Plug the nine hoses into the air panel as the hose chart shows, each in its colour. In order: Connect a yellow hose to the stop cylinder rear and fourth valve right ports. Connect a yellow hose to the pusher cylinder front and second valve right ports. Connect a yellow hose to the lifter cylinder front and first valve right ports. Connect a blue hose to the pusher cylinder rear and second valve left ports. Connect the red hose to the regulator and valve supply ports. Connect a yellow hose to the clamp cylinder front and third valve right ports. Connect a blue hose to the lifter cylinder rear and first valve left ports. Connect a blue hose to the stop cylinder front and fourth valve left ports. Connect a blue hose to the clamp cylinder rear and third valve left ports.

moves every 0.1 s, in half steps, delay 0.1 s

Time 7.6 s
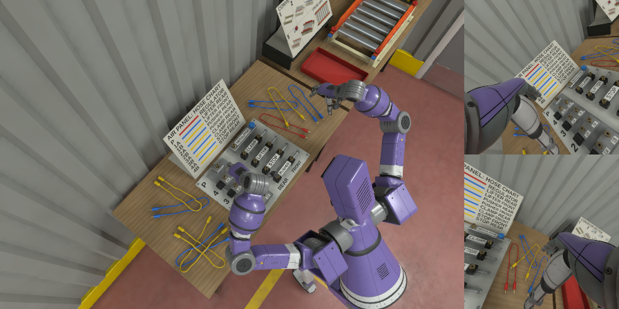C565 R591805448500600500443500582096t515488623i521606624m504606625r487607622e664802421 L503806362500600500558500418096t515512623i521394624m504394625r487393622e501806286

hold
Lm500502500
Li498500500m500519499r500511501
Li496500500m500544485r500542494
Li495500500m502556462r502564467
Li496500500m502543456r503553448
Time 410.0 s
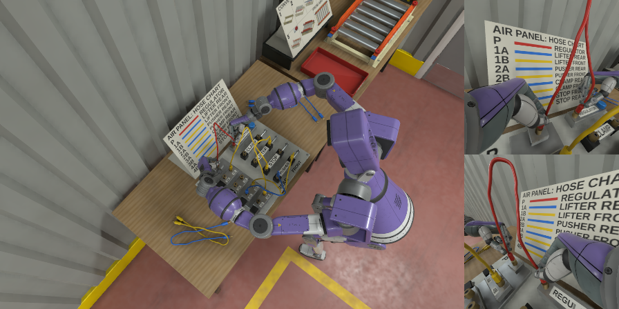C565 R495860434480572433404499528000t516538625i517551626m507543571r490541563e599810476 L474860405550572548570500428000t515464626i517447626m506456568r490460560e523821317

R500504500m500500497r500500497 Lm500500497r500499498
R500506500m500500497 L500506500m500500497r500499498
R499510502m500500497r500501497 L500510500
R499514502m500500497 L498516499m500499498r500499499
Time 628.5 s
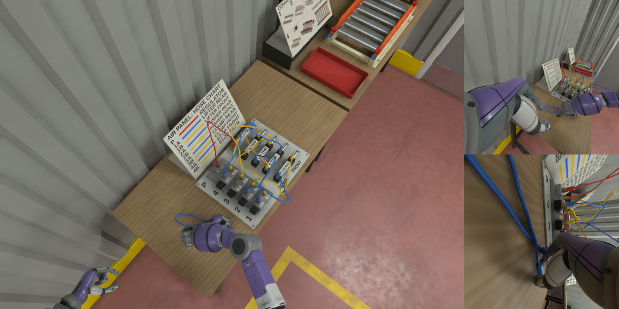C565 R486886330570569481525501597012t514527624i515566625m506544574r490540566e506809296 L395795268567573512517500402013t515473625i515433626m507456574r490460566e373812183

R500502500t501506500i501496500
R500498500
R500498500t500505500i500495500
R500498500t500505500i501494500
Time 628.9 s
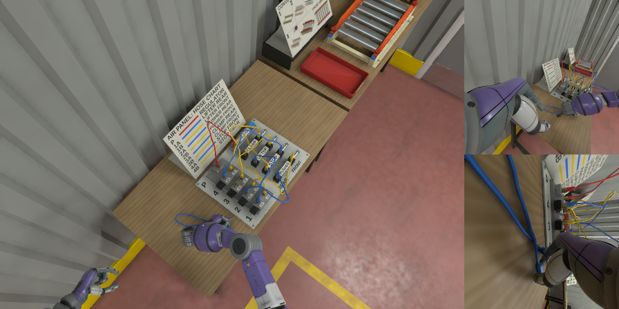C565 R486885330569569481525502597006t515532624i516564626m506544574r490540566e506809296 L395796268567573512517500402013t515473625i515433626m507456574r490460566e373812183

Ri500495500
Rt500503499i500496499
Rt501516494i502484494m500500498r500501498
Rt503529487i505472487m500500497r500500497
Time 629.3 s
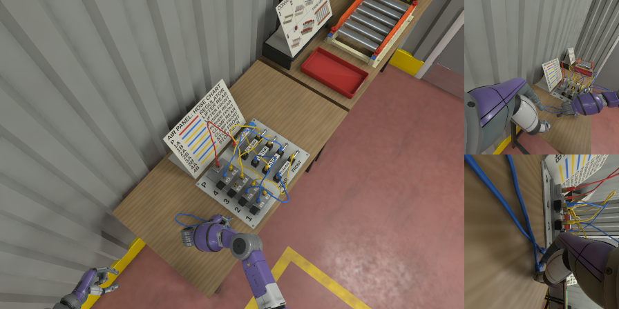C565 R486885330569569481525502597004t515533625i515561626m506544574r490540566e506809297 L395795268567573512517500402013t515473625i515433626m507456574r490460566e373812183

Rt504534483i506469483
Rm500500497r500500497
Rt504533484i506468483m500500497r500500497
Rm500500497
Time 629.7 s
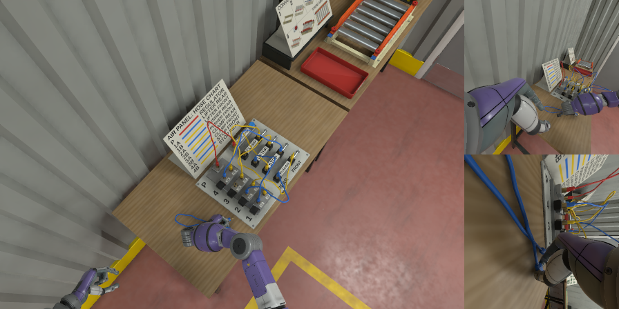C565 R486885330569570481525502597001t515536624i517559625m506544571r490540562e506809297 L395795268567573512517500402013t515473625i515433626m507456574r490460566e373812183

Rt504528488i505472487r500500498
Rt501513496i502488496m500499500r500501500
Rt500500499i501501500m500500502r500500501
Rt500499500i501501500r500500502
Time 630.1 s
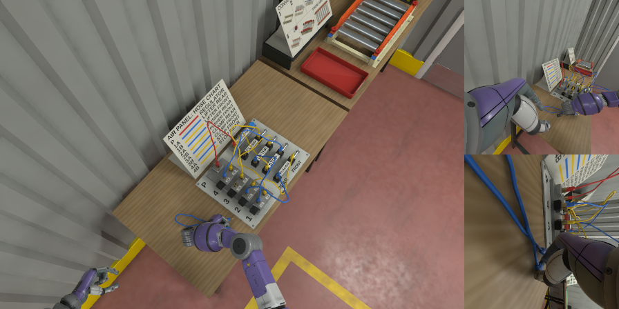C565 R486885330569570481525502597001t515535624i516559625m506544569r490541560e506809297 L395795268567573512517500402013t515473625i515433626m507456574r490460566e373812183

Rt500499500i500502500
Rt500499500i500502500
Rt500496500i500504500
Rt500494500i499506500m500500502r500500502
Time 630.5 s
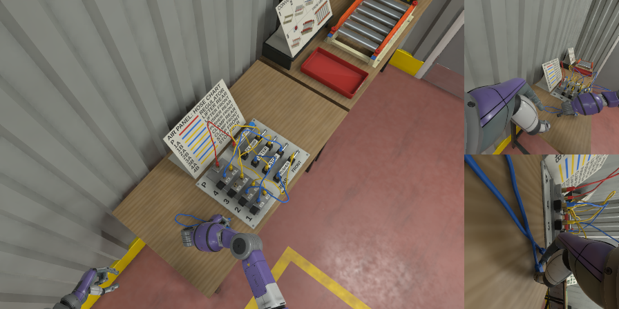C565 R486885330569570481525502597005t515533624i516562625m506544571r490540562e506809297 L395796268567573512517500402013t515473625i515433626m507456574r490460566e373812183

Rr500500503
Ri499502500m500500502r500500503
Rm500500502r500500503
hold
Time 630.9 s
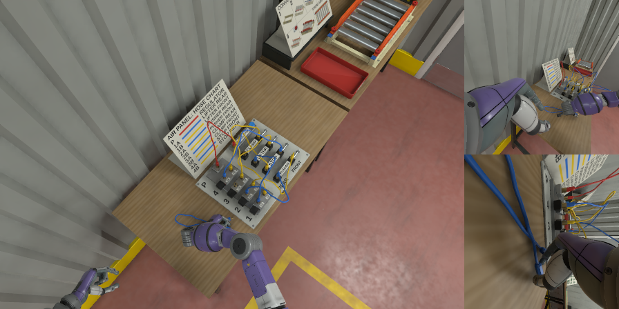C565 R486885330569570481525502597013t515527624i515567625m506544573r490540565e506809297 L395795268567573512517500402013t515473625i515433626m507456574r490460566e373812183

Rm500499501
hold
hold
Rt500504500i500496500
R500502500t500505500
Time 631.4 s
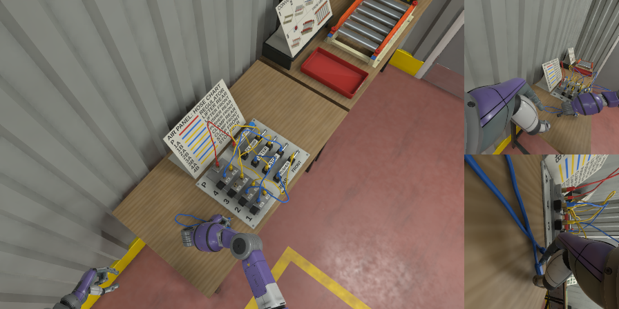C565 R486885330569570481525502597013t515527624i515567625m506543574r490540566e506809297 L395796268567573512517500402013t515473625i515433626m507456574r490460566e373812183

Ri500495500
Rt500504500i500495500
Rt500504500i500495500
Rt500504500i500495500
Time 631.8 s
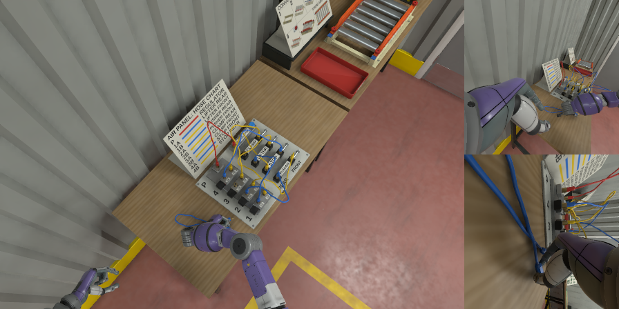C565 R486885330569570481525502597006t515532624i516562626m506543574r490540566e506809297 L395796268567573512517500402013t515473625i515433626m507456574r490460566e373812183

Ri501495499
Rt502516494i503483493m500500498r500500498
Rt504528487i506472486m500500497r500500497
Rt504534483i506468483m500500497
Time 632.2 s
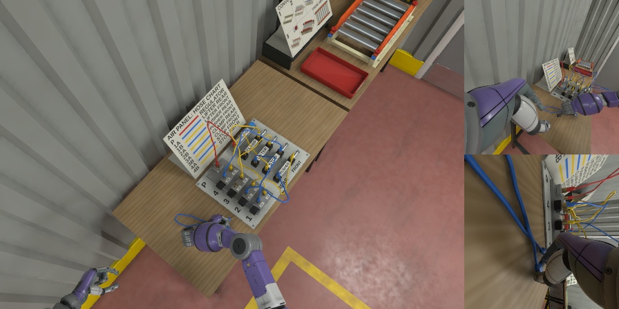C565 R486885330569570481525502597003t515533625i516559626m506543574r490540566e506809297 L395796268567573512517500402013t515473625i515433626m507456574r490460566e373812183

Rt504532485i506472485m500500497r500500497
Rt502524490i504478490m500500497r500500497
Rt501516495i502486495m500500497
Rt501515495m500500497r500500497
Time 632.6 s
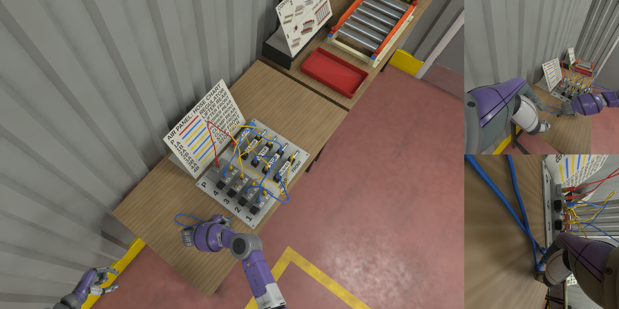C565 R486885330569569481525502597001t516534624i516558625m506543570r490540562e506809297 L395796268567573512517500402013t515473625i515433626m507456574r490460566e373812183

Rt501518494i502484494m500500497
Rt501516494i502486495m500500497r500501497
Rm500500497r500501497
Rm500500497
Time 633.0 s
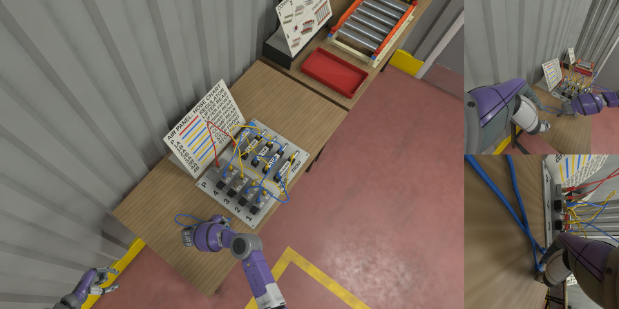C565 R486885330569569481525502597002t515534624i516558625m506544566r490541559e506809297 L395796268567573512517500402013t515473625i515433626m507456574r490460566e373812183

Rm500501498r500501498
hold
hold
R500494500
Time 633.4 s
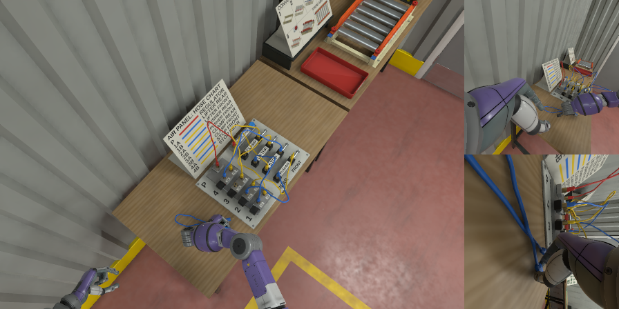C565 R486885330569570481525502597002t515534624i516558625m507544563r490542556e506809297 L395796268567573512517500402013t515473625i515433626m507456574r490460566e373812183

R500486500501500498500
R500476500
R497468501501498498500e499474502
R495460502502492496500
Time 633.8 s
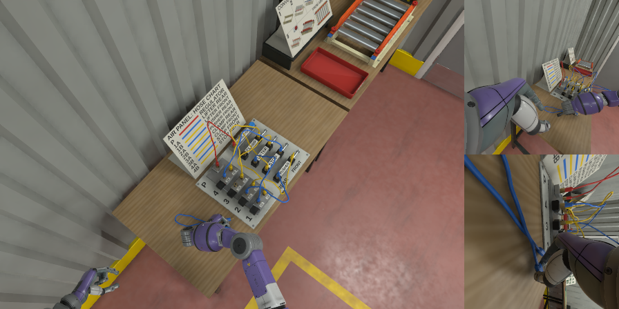C565 R486883330570569481525501597002t515534624i516558625m507545563r490542556e507807297 L395796268567573512517500402013t515473625i515433626m507456574r490460566e373812183

R491456500501486494500
R488458501500482491500
R485462504499476488500
R481466502499470488500
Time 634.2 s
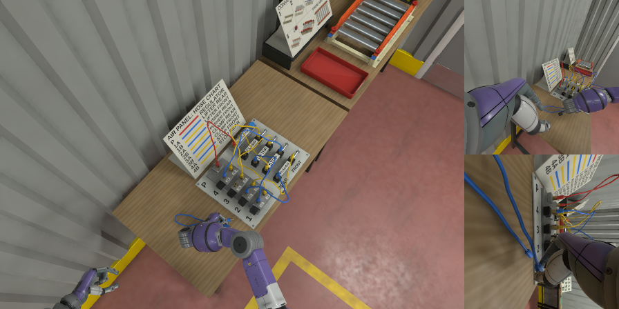C565 R485874331574566488516500599002t515534624i516559625m507545563r490542556e507801297 L395795268567573512517500402013t515473625i515433626m507456574r490460566e373812183

R481468502500466487500
R480468504501466485500
R480470504501466485500
R479470501503464486500
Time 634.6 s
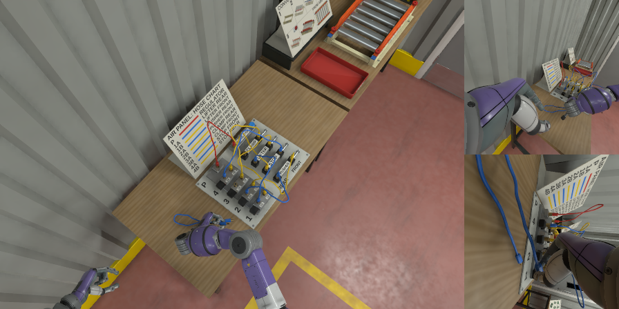C565 R481867332581559506493499600002t515534624i516559625m507545563r490542556e506795296 L395795268567573512517500402013t515473625i515433626m507456574r490460566e373812183

R481470502503464486500e511480501
R481470502503464486500e509478500
R481470502504464487500
R481470502506464487500
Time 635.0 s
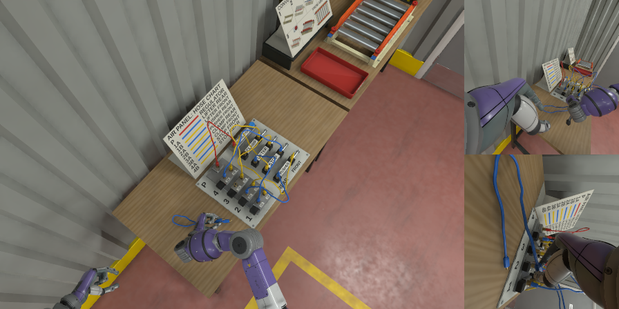C565 R477860334582550529467500594002t515534624i516559625m507545563r490542556e506791296 L395795268567573512517500402013t515473625i515433626m507456574r490460566e373812183

R483470503506466487500
R486468502508466488500 L501500503
R486468502509466487500 L502502505
R486466502512466486500 L505506512
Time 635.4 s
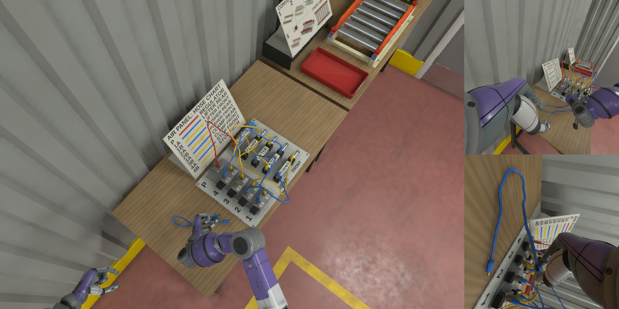C565 R473853335576541551444500583002t515534624i516559625m507545563r490542556e508784295 L395796268567573512517500402013t515473625i515433626m507456574r490460566e373812183

R486462502512468486500e517486502 L507508517
R488458501514470485500e528494507 L513510524
R490456502517472484500t501517494i503483494m500501499r500501500e528494507 L517512533
R492454503521474486500t502521493i504480492e526496506 L519516538500502500500
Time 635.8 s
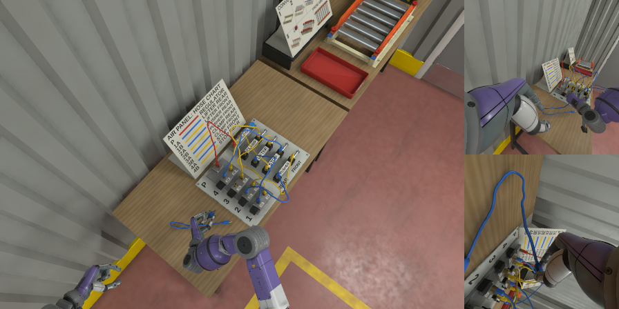C565 R469844336565527571426500567002t515534624i516559625m507545563r490542556e511780296 L396797271567573512517500402013t515473625i515433626m507456574r490460566e373813186

R491450500523472485500t501515495i503485495e534496508 L520518541
R491452500523472485500t501517494i502484493e539506511 L521520544
R493450501524474487500t502520492i501480491e544506511 L521518544
R495452502524474487500t503524490i503477489e547506510 L522516542500500500500
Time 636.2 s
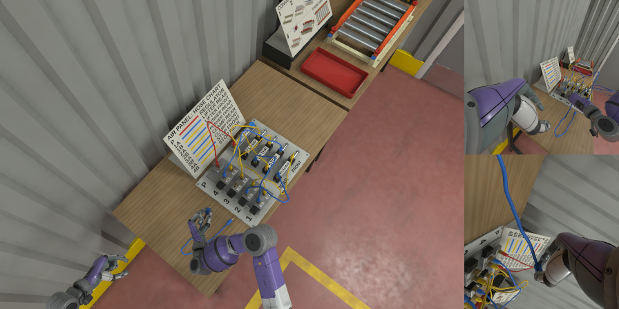C565 R467834337551508586414500551003t515534624i517559626m507546562r490543556e518780297 L401801280567573511516500401013t515473625i515433626m507456574r490460566e375814193

R495452502526472488500t504527488i505474488e549508509 L522518542
R494450504525472490500t504530486i506472486e555508507 L521516544
R494452504524474492500t504533484i506469484e557512506 L519520543500500500500
R494452504526476493500e560512505 L522524542
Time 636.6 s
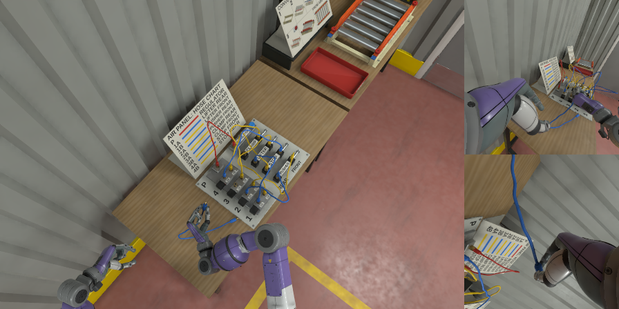C565 R465822337533489594406500533002t516535624i516558625m507546562r490543556e529781299 L405804289567573511516500401013t515473625i515433626m507456574r490460566e377815200

R492444503525476495500e564512502 L523526543
R494442504522478495500e563514500 L525540544500502500500
R493438505520480496500e557518497 L527550545
R493434505517484497500e554512495 L527556545
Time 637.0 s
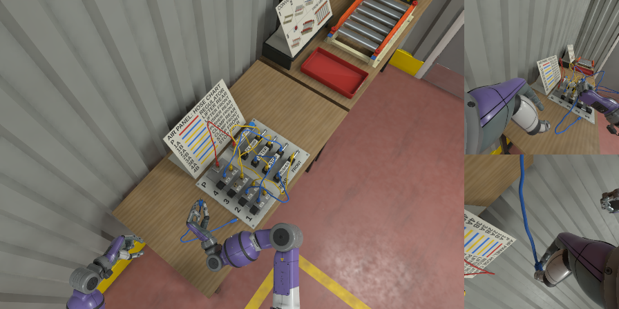C565 R463810338516472595401500517001t516535624i516558625m507546562r490543556e541784299 L410811298567573510515499401013t515473625i515433626m507456574r490460566e380818207

R493432505517486497500e544500493 L530566544
R492430503514488498500 L530568544
R492426503514488498500t503529487i505471486 L532574545
R491428505513488500500t502521492i503478491r500501499 L532570545
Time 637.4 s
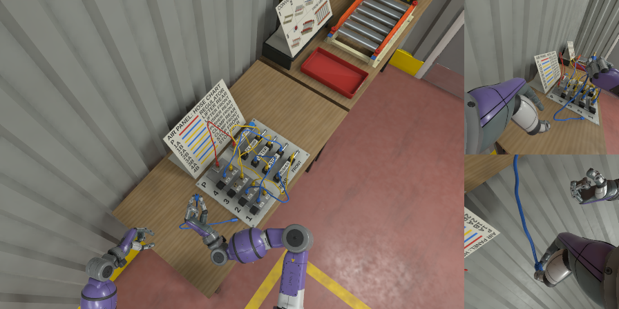C565 R461795339506460592400500506001t516535624i516558625m507546562r490543556e550784298 L416824307568573509514499401013t515473625i515433626m507456574r490460566e384824212

R493428505513488500500t501514495i502485495m500500499e521478488 L532572543
R491426505513488500500e520472487 L533574545502502501500
R493428505513488500500t504514495 L532572545
R491432505513488502500m500500501r500499501e517494493 L530572544500500500500
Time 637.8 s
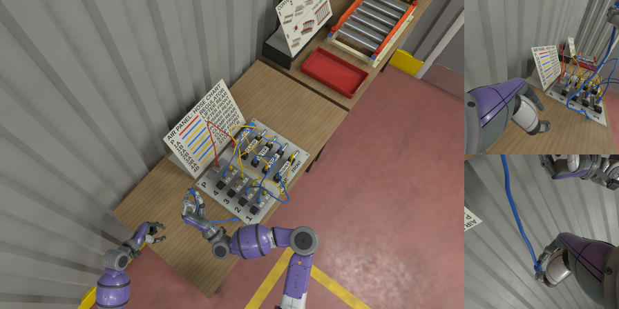C565 R459779339498451587400500498002t513535624i519559626m507546562r490544555e555779295 L423839317568573509514500401013t515473625i515433626m507456574r490460566e391830218

R492434503513490502500e518502495 L529566541
R494442504511492501500e513498495 L525556535
R496452503509492500500e507492495 L520546528
R497474501 L511526514
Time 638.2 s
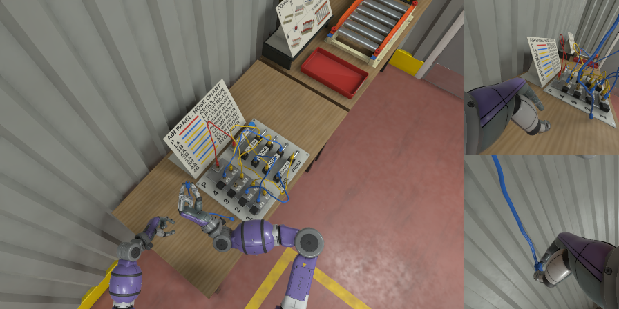C565 R457766340492444583400500491002t516534624i516559626m507546562r490543556e558778294 L429853325568573508513499401013t515473625i515433626m507456574r490460566e398834224

hold
L500500500
hold
hold
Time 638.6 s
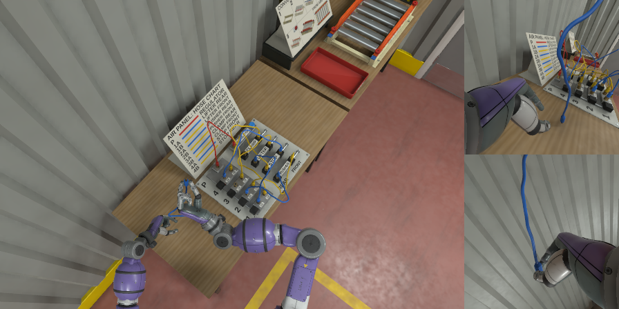C565 R456762340490442581401501488002t517534624i516559626m507546563r490543556e558777294 L431856327568573509514500401013t515473625i515433626m507456574r490460566e400835225

R500500500
hold
R498494499502498501500 L503504504
R498488499 L505512509
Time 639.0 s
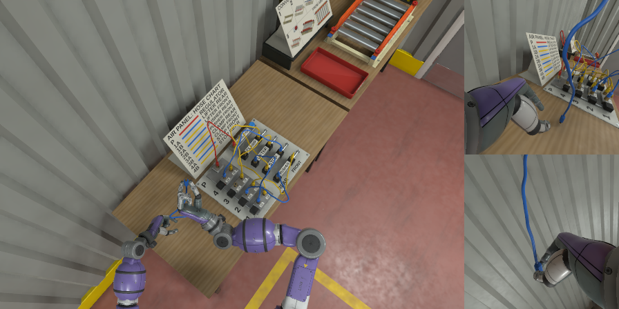C565 R456762340490442581401501488002t517534624i516559626m507546563r490543556e558777294 L431856327568573509514500401013t515473625i515433626m507456574r490460566e400835225

R499490502502498501500t500515495 L505512507
hold
hold
hold
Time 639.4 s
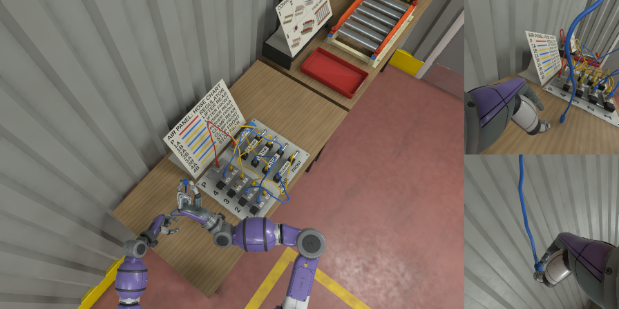C565 R456760340490441580401500487003t516534624i516559626m507546563r490543556e558777294 L431858328568573509514500401013t515473625i515433626m507456574r490460566e401836226

hold
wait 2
L505508503501498498500t500503500i500497500
L511518505501496498500
L522532511502492496500
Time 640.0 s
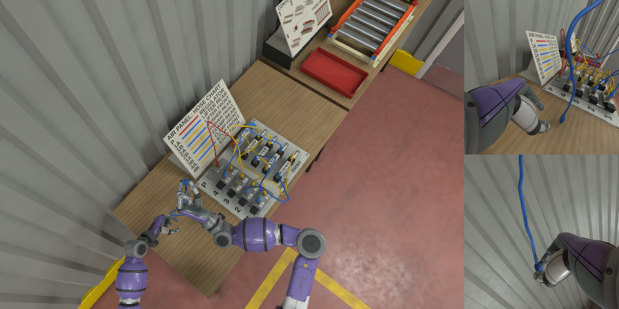C565 R456760340489441580401500487003t516534624i516559626m507546563r490543556e558777294 L432859329568573510515500401015t515474625i515432626m507456574r490460566e401836226

L529544514503486495500
L536556518503482495500
L538558519503482495500
L538554519503484495500e527528500
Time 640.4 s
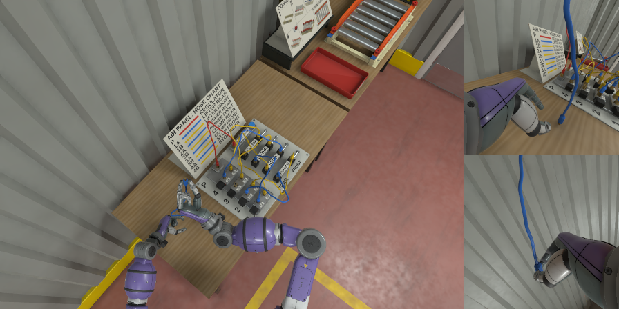C565 R456760340490441580401500487003t516534624i516559626m507546563r490543556e558777294 L438869332569570518524501403018t515476625i515430626m507456574r490460566e405842225

L536544518503486495500e523520503
L535534515502490496500
L534522512
L530514512500498500500
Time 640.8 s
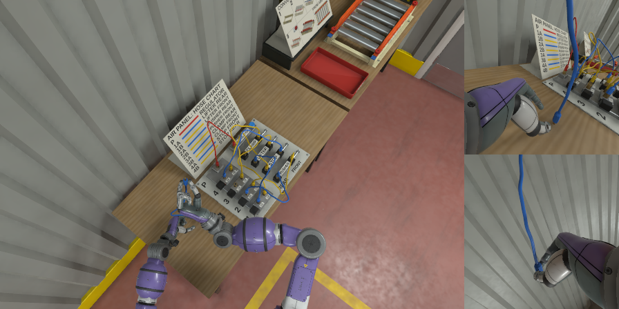C565 R456760340490441580401500487003t516534624i516559626m507546563r490543556e558777294 L446877336570568525532501405018t515476625i515430626m507456574r490460566e411846226

L530510512
Rt500515495i503484494 L529508510
L525506508
L519504507
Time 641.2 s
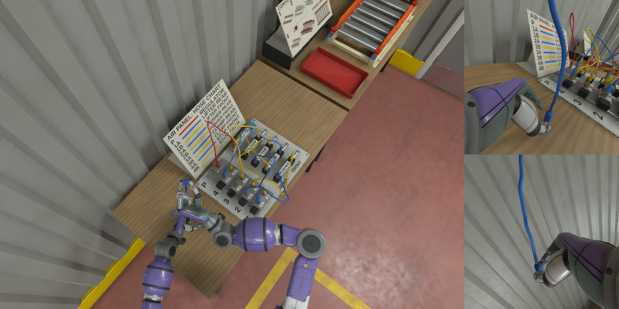C565 R456760340490441580401500487003t516534624i516559626m507546563r490543556e558777294 L452879338569568525533501406018t515476625i515430626m507456574r490460566e415847228

L513502504
L505502503
hold
hold
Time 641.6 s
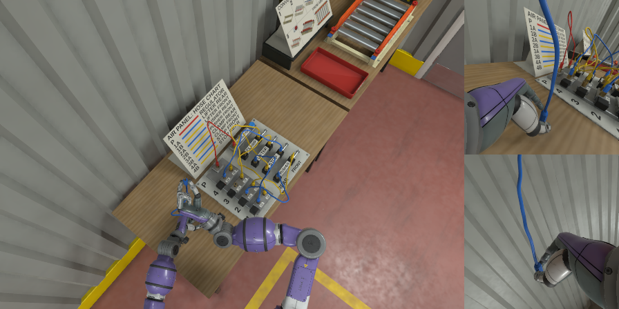C565 R456760340489441580401500487003t516534624i517559626m507546563r490543556e558777294 L454880339569568525533501406018t515476625i515430626m507456574r490460566e417847230

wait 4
L500500500498498499500t500493500i500506500
L500500500499498497500
Lt500493500i500507500
Lt500494500i500507500
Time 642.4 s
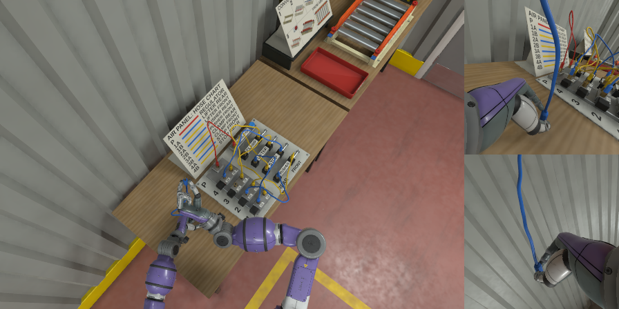C565 R456760340489441580401500487003t516534624i517559626m507546563r490543556e558777294 L454880339570567525534500406011t515472625i515434626m507456574r490460566e417848230

Lt500495500i500507500
Lt500495500i501507500
Lt501494498i501507498
Lt502484494i503516494m500500498r500500498
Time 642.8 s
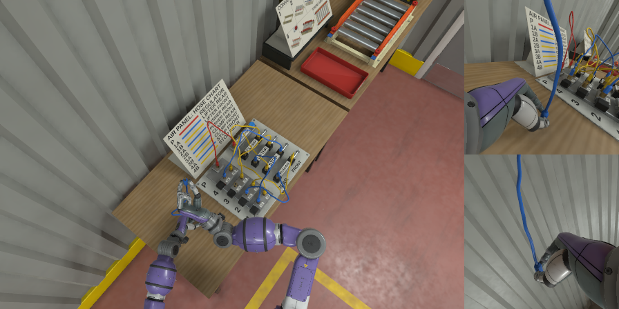C565 R456760340489441580401500487003t516534624i517559626m507546563r490543556e558777294 L454880339570567525534500406004t515467625i515440627m507456574r490460566e417848230

Lt503474489i505524488m500500497r500500497
Lt503472488i505526487
Lt503472488i505526488m500500497r500500497
Lm500500497r500500497
